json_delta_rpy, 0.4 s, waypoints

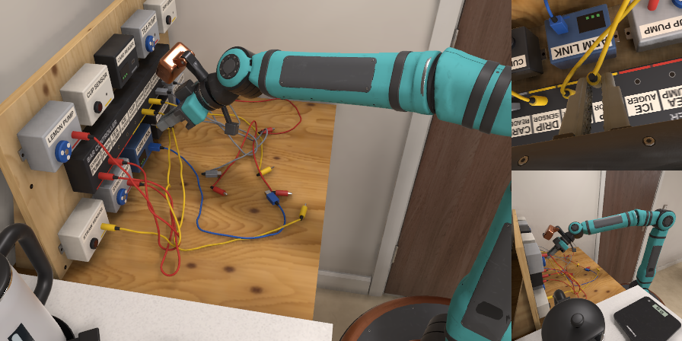R 599 -447 154, 74 -29 -61, 37 93 1, 12. Camera 555 428 738, -13 -75 -65, -98 18 -1

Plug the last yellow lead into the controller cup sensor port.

{"arm": {"position": {"x": 21.5, "y": -8.3, "z": -1.9}, "rotation": {"roll": 0.0, "pitch": -0.1, "yaw": 0.3}, "grip": 0.00}}
